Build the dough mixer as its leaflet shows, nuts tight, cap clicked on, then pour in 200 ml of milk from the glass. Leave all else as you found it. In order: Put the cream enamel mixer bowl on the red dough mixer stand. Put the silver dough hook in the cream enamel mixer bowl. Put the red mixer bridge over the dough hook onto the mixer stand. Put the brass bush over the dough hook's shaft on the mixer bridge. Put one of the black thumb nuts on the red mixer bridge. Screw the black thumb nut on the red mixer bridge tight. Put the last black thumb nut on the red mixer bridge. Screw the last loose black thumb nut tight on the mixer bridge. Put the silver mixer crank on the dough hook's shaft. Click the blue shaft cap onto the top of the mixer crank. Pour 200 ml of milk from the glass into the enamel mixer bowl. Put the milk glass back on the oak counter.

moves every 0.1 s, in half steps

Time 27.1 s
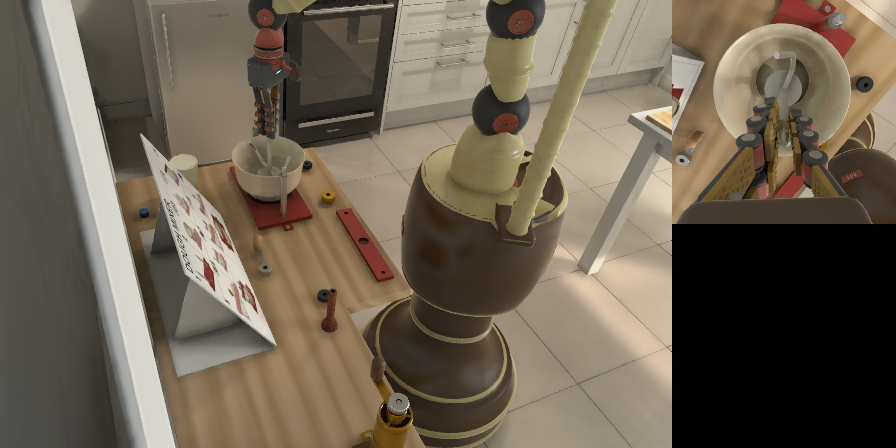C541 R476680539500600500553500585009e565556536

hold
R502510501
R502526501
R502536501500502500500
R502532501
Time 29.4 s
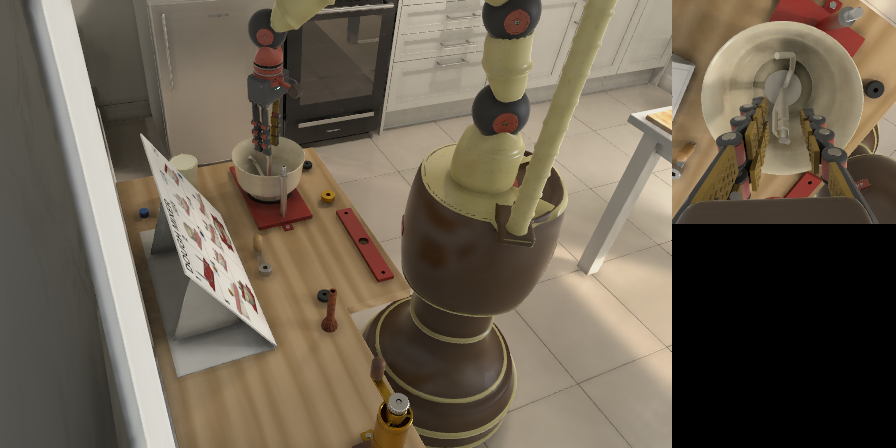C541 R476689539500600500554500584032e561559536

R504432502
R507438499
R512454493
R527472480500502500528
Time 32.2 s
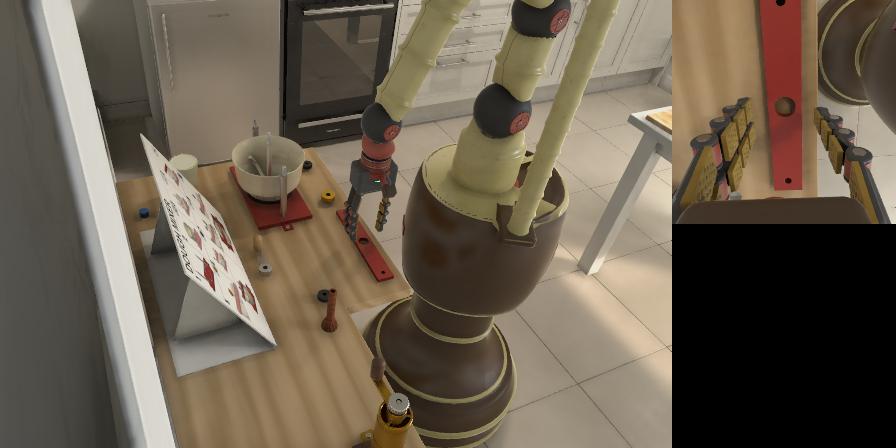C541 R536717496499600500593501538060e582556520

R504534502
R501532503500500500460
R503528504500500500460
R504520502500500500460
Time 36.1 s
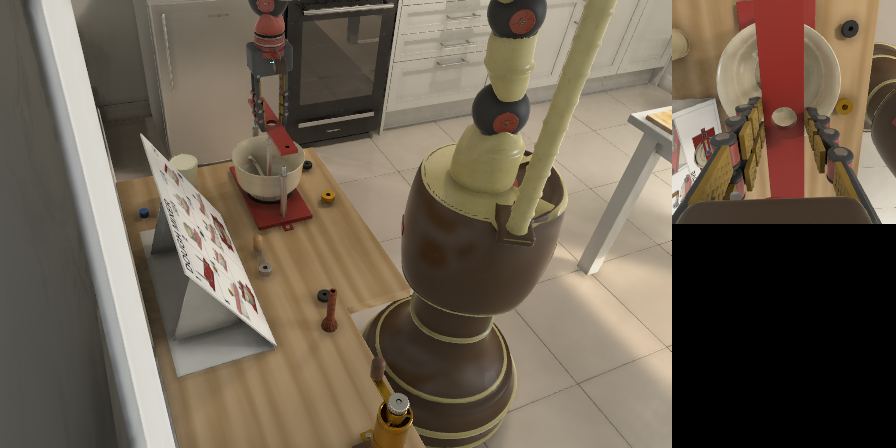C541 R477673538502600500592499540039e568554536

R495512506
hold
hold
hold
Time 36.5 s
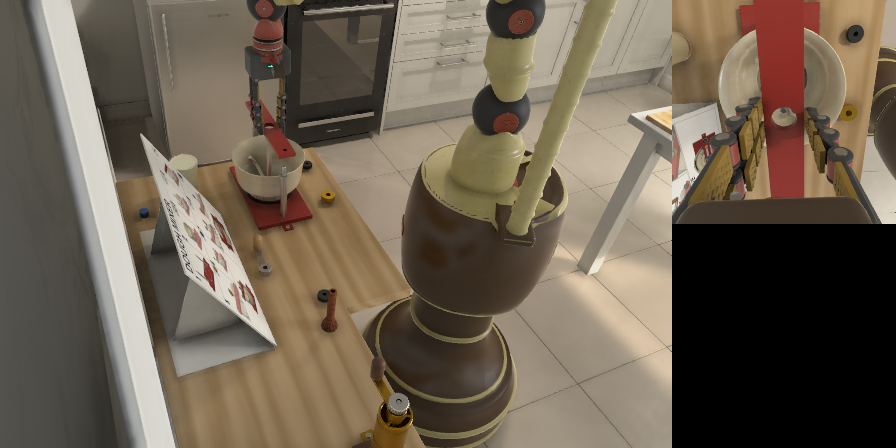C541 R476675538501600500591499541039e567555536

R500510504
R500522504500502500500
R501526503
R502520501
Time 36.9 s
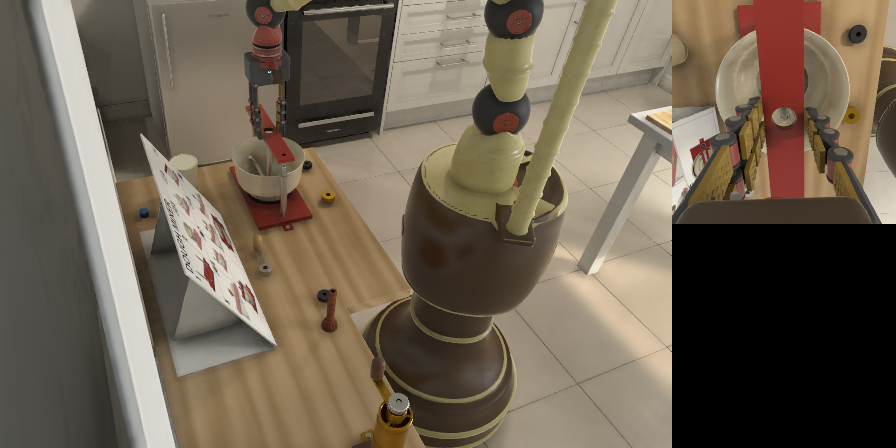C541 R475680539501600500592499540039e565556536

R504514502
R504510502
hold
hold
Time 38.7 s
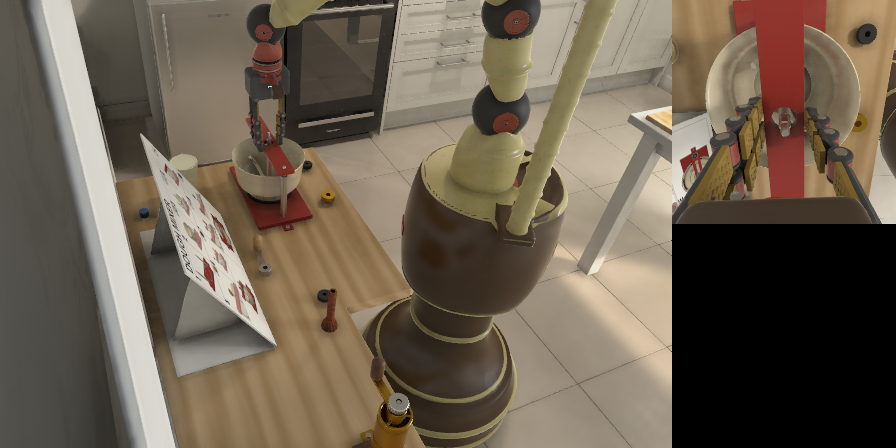C541 R476688539501600500591499541039e561558536

R504506502
R502506501
R502506501
R502506501
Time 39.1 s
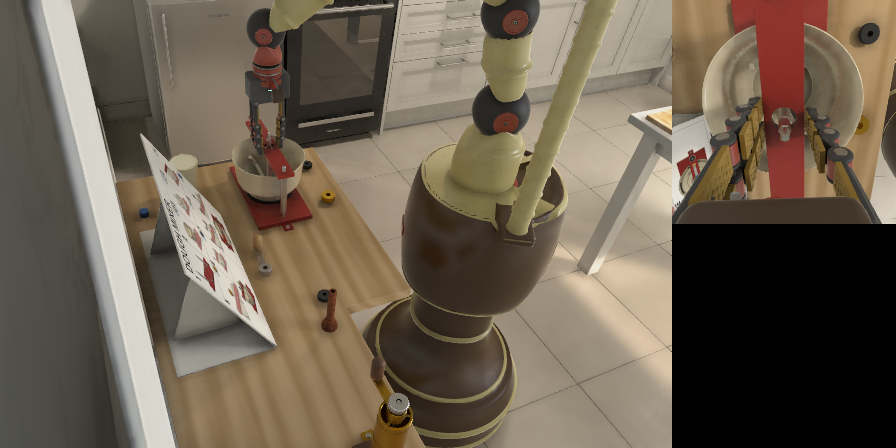C541 R476690539501600500591499541039e560559536

R504504502
R504502502
hold
hold
R502496501
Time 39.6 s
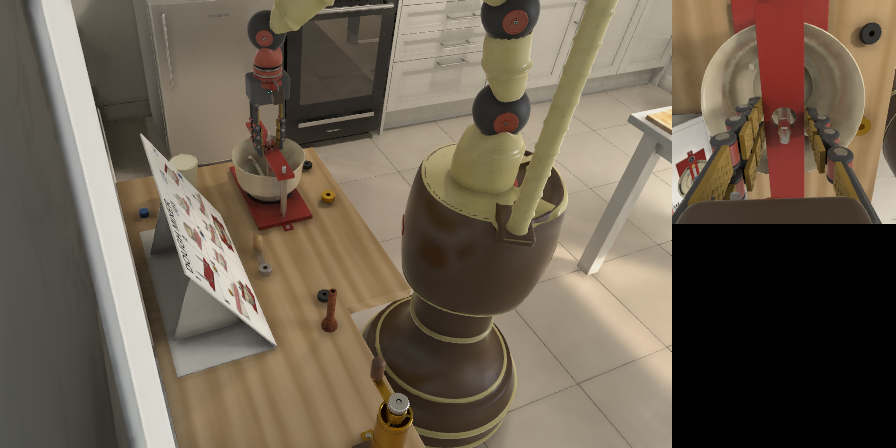C541 R476691539501600500591499541039e560559536

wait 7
R504496502500500500515
hold
hold
hold
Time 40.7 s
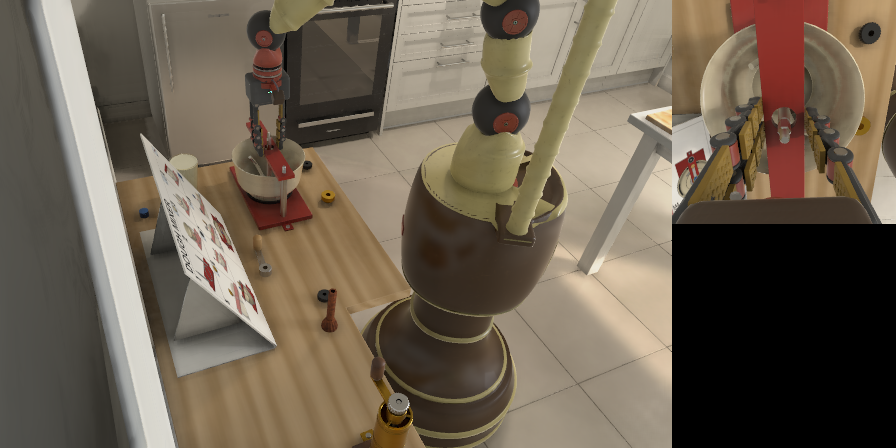C541 R476691539501600500591499541039e560559536

hold
hold
hold
hold
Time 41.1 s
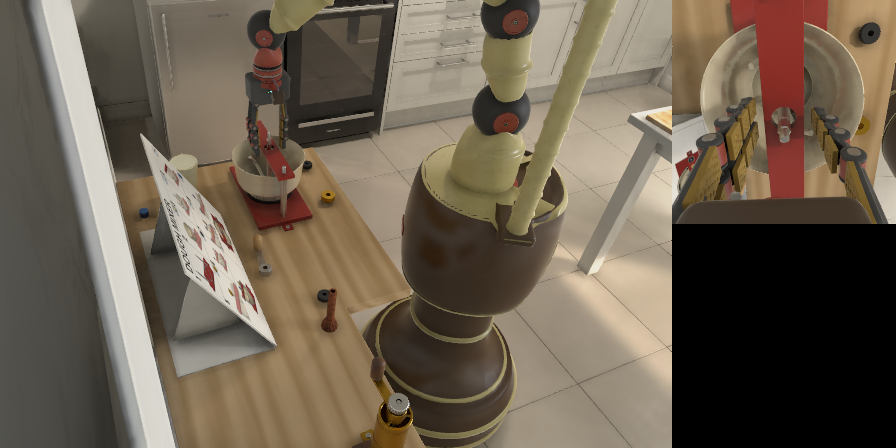C541 R476691539501600500591499541054e560559536

R502494501
R501478503
R501458503
R503442504
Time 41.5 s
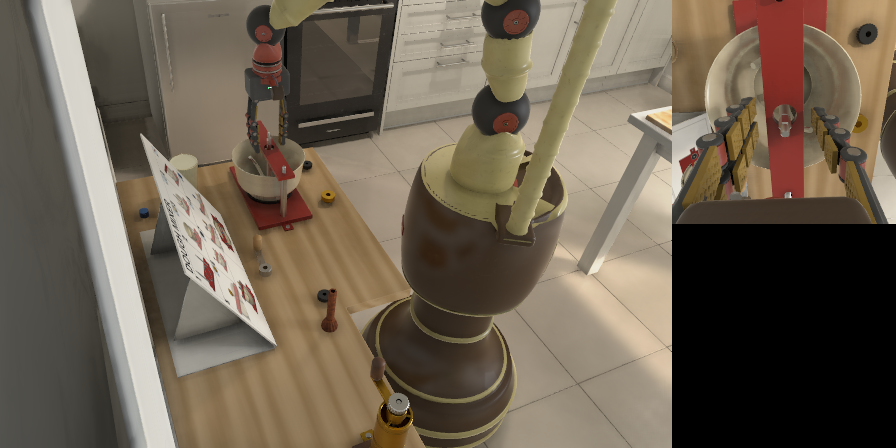C541 R476687539501600500591499541054e562558536

R506438501
R509444500
R518462500500496500500
R539482497498486499500
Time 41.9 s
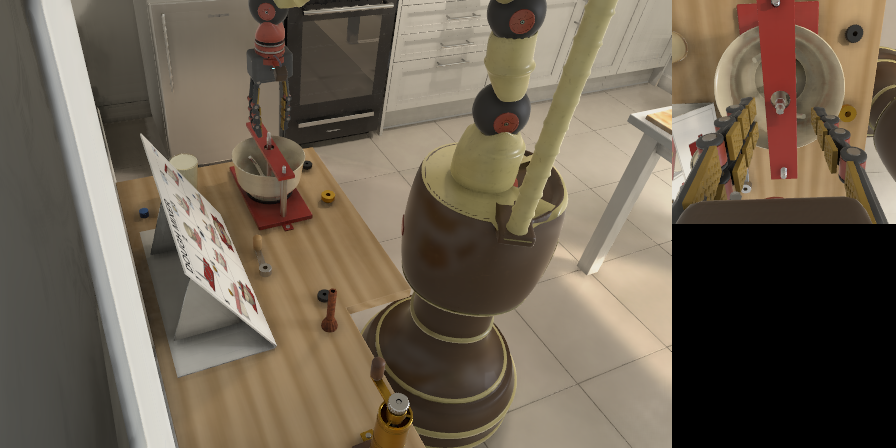C541 R478676538501600500591499542054e568555536

R560494496498472499500
R583508494500456500500
R593518492500444500500
R596530491500434500500
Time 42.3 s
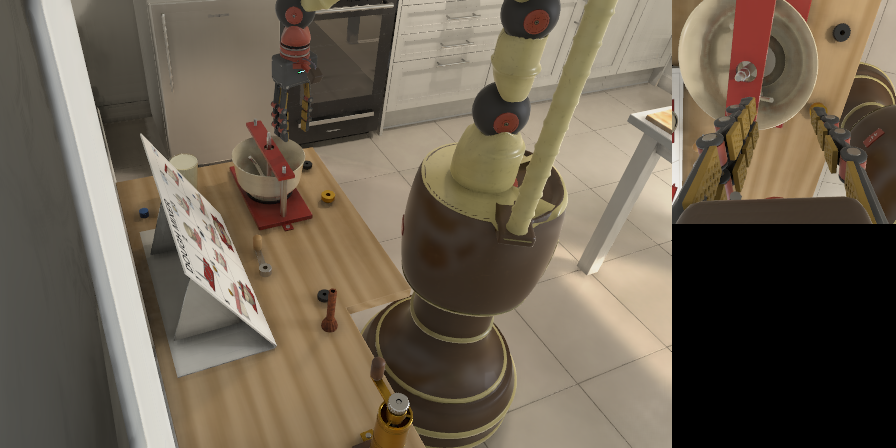C541 R493678537500600500575500566054e580551535

R588542492500428500500
R579562494498426499500
R565576494498426499500
R548586497498432499500
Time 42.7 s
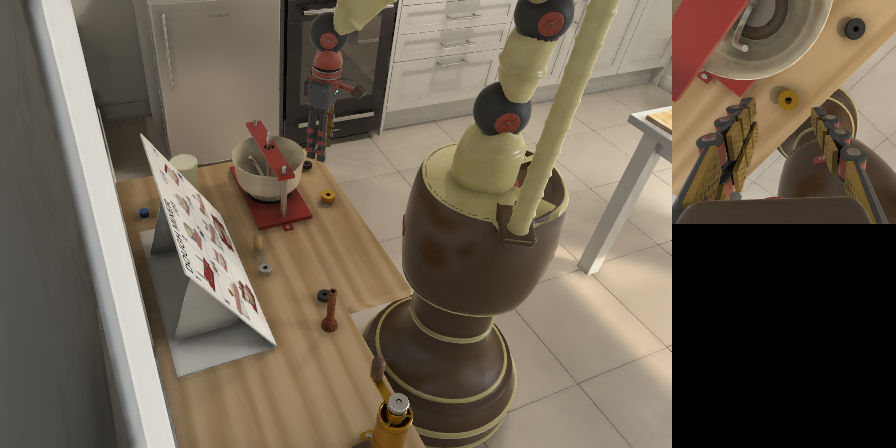C541 R509691536500600500531500595054e586551535

R532588498500440500500
R521580499500452500500
R513568500500466500500
R508548502499482502500
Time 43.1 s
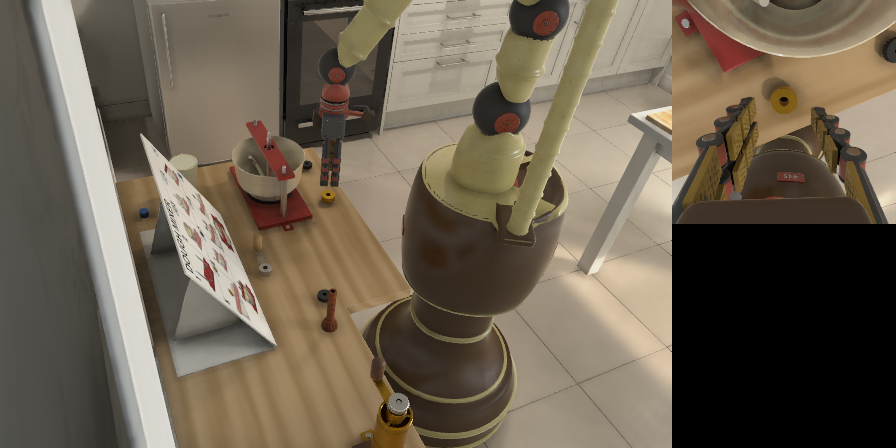C541 R514708535500600500495500600054e577556535

R504532502
R504514502
R502502501
hold
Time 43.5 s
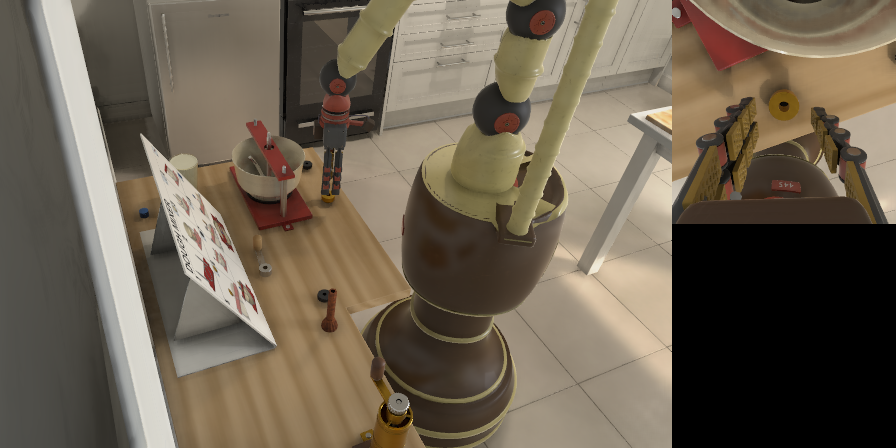C541 R514713535500600500493500600054e573557535

hold
R501512503
R501526503
R502534501
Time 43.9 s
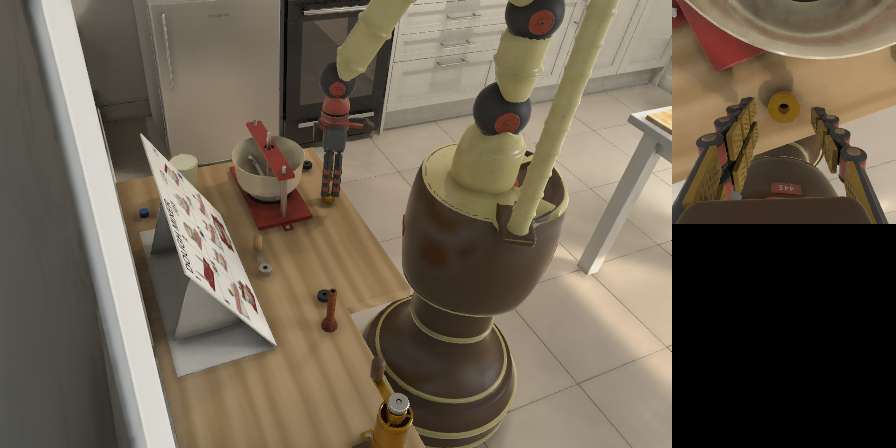C541 R514716535500600500493500600054e571559535

R502532501502500501460
R504526502502500501460
R502518501500500500460
R502508501
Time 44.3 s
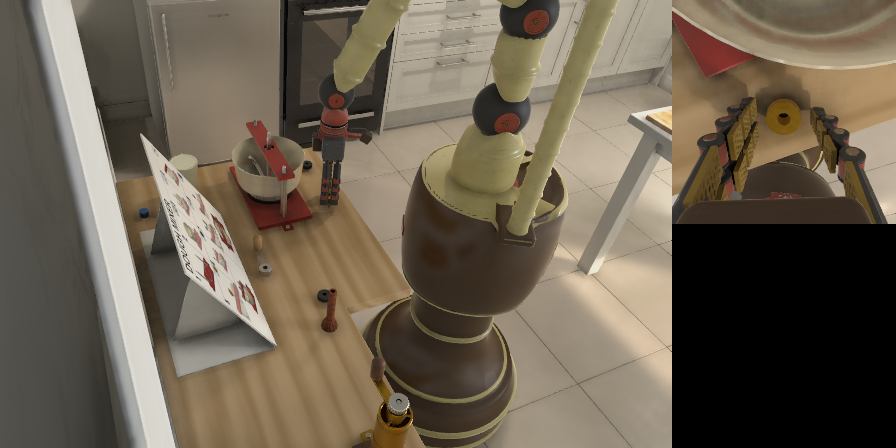C541 R514722535500600500493500600050e566562535

R504502502500500500460
R502496501499500502460
R502496501500500500465
hold
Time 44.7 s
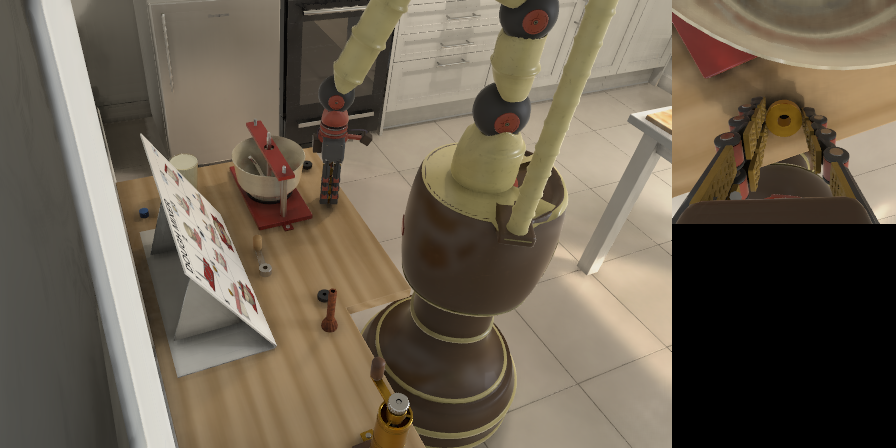C541 R514722535500600500493500600034e565562535

hold
R502474501
R501450503
R498424504
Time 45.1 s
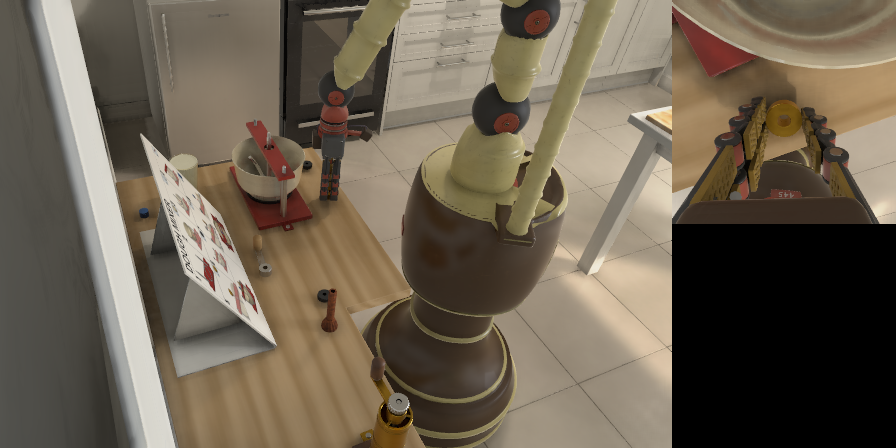C541 R514718535500600501493499600034e569560535

R495410502
R486398502
R476392504
R463392507
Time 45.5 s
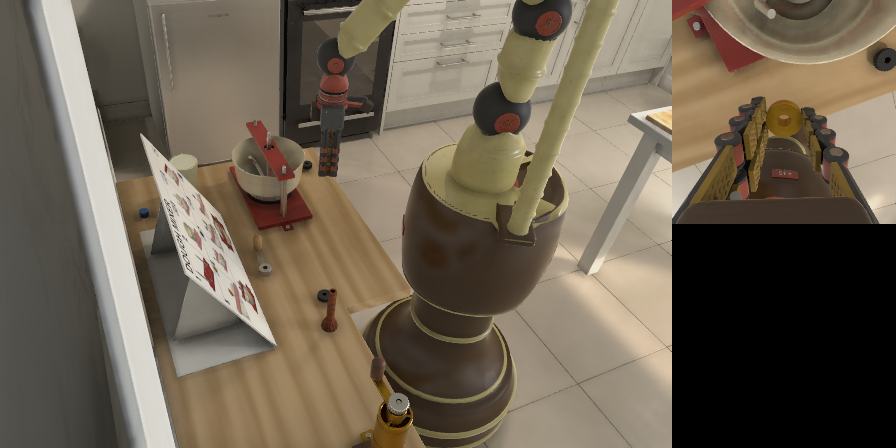C541 R511698535500600500493500600034e583553535

R451396510
R433408510
R419422512
R409438514
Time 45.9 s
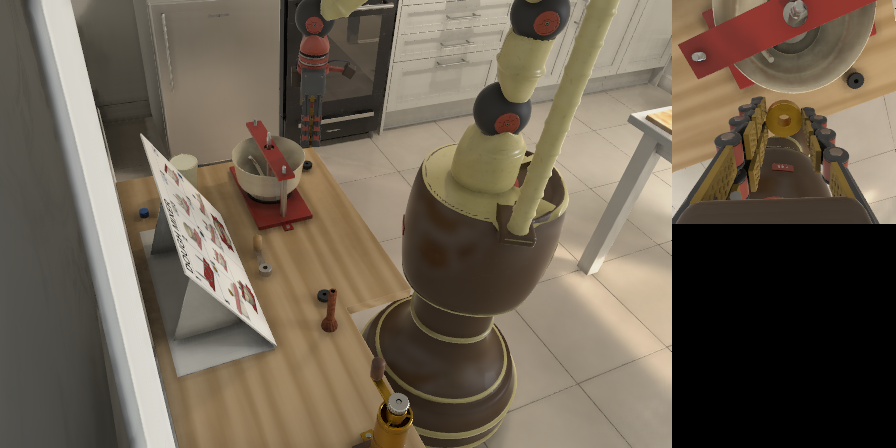C541 R498679537500600500493500600034e583551535

R406452515
R416466513
R430478511
R453494506
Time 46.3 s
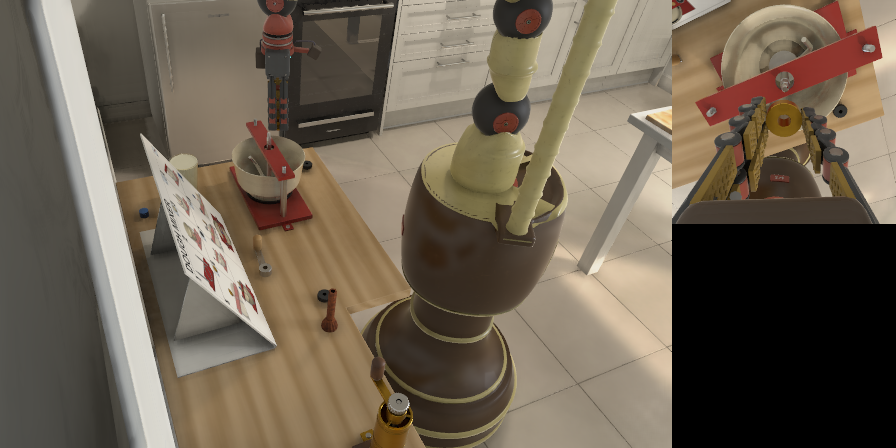C541 R480672539501600500493500600034e572553536

R471506504
R489506504
hold
hold
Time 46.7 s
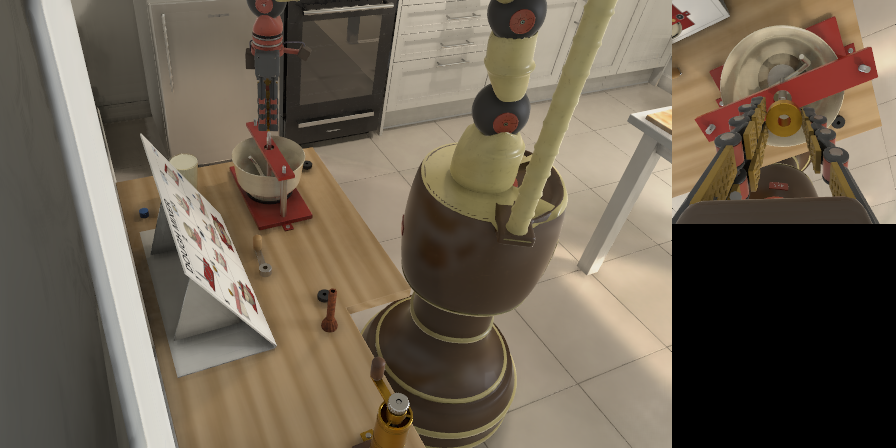C541 R476674539500600500493500600034e568555536

R502496501
R502500501
R502510501
R503520499
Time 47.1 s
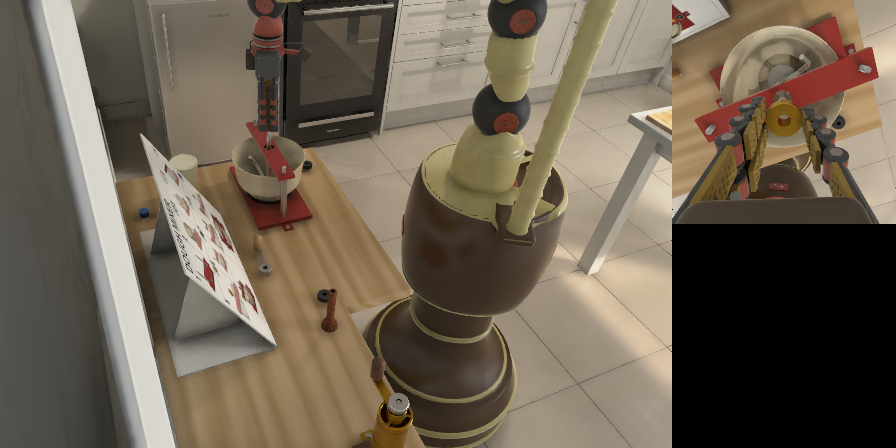C541 R476674539500600500493500600034e568555536

R503528499
R503528499
R504528502
R504526502
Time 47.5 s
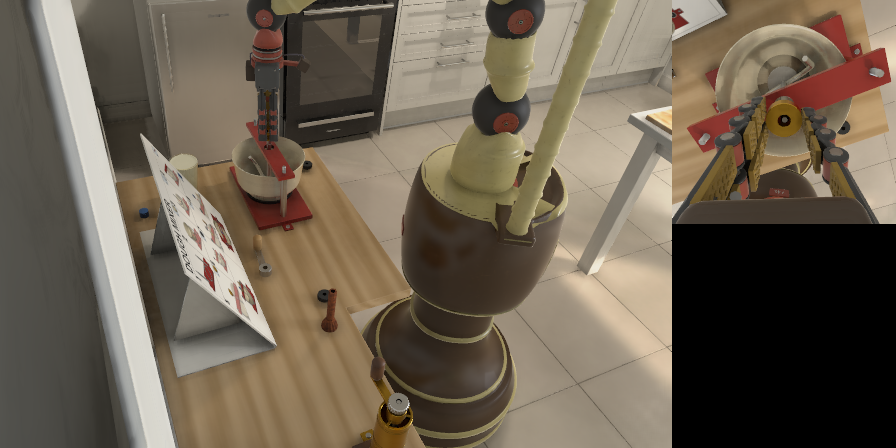C541 R476681538500600500493500600034e565557536

R504526502
R504522502
R504518502
R502512501
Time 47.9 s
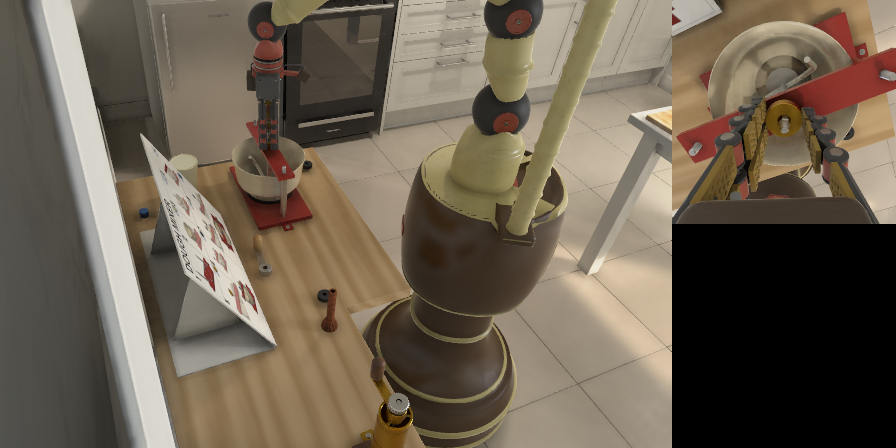C541 R476687539500600500493500600034e562558536

R502508501
R502506501
hold
hold
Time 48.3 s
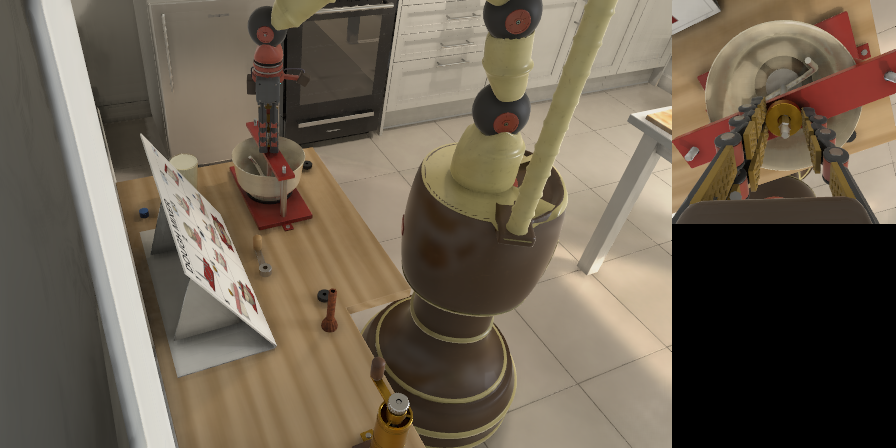C541 R476688538500600501493499600034e561559536

R504498502500500500516
hold
hold
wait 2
R501498503
